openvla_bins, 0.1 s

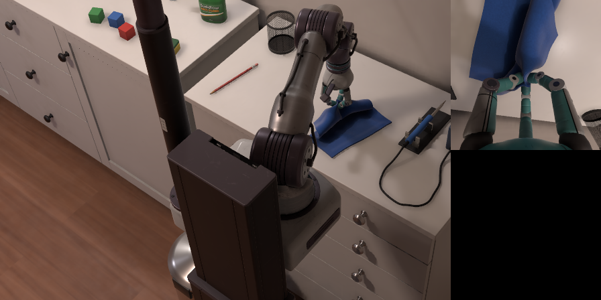R 290 -121 1933, 11 66 74, -55 -58 60, 4, tips 0 -9 120, 7 4 120, -8 4 120. Camera 1443, -11 -66 -74

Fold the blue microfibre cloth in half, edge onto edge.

126 125 131 128 128 128 26 128 128 128 128 128 128 128 128 128
